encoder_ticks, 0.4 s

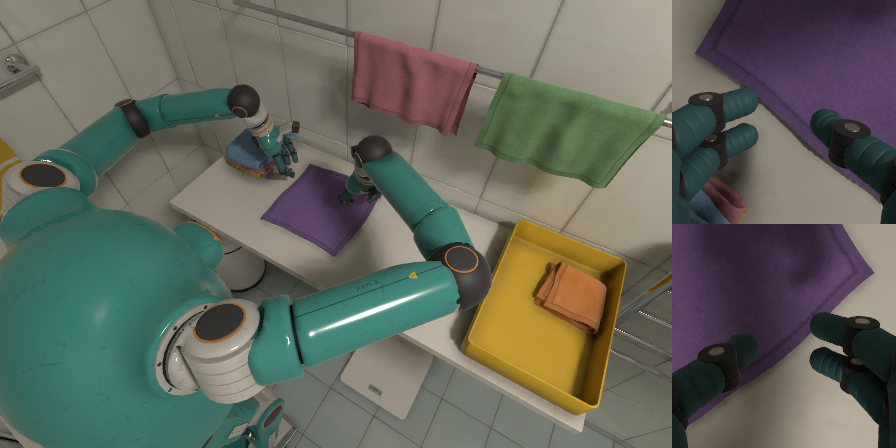R joints 90 62 -73 103 -94 66 -85, 531 -124 947, 24 26 -93, 83 -55 6, 30, tips 0 -24 146, 12 23 147, -12 23 146. L joints 75 49 -49 105 -110 86 -75, 522 96 945, 27 -21 -94, -76 -64 -8, 30, tips 0 24 146, 12 -23 147, -12 -23 147. Torso joints 465. Base. Camera -9 -459 1667, 48 37 -79, 58 -81 -2
3075,2750,1221,3221,983,2794,1080,30,0,-24,146,12,23,147,-12,23,146,2900,2605,1493,3242,793,3030,1191,30,0,24,146,12,-23,147,-12,-23,147,465,0,0,2048

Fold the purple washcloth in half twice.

3082,2702,1211,3134,973,2790,873,29,0,-23,146,12,23,146,-12,23,146,2930,2587,1454,3166,779,2997,987,29,0,23,146,12,-22,147,-12,-23,147,465,0,0,2048
